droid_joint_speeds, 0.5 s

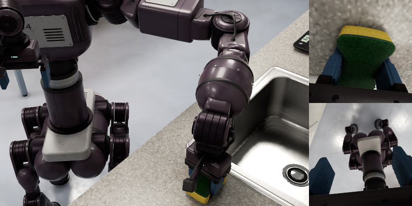R joints 103 39 -58 121 -80 102 -74, 459 19 1110, 0 0 -100, 0 -100 0, 94. L joints 70 80 -58 87 89 -81 -21, 668 454 931, 0 0 -100, -71 -71 0, 50. Torso joints 180. Camera 1215 300 1633, -77 5 -63, 7 100 -1

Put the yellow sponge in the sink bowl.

[0.00, 0.00, 0.00, 0.00, 0.00, 0.00, 0.00, 0.00, -0.03, 0.04, 0.01, 0.14, -0.01, 0.02, 0.10, 0.48, 0.000]
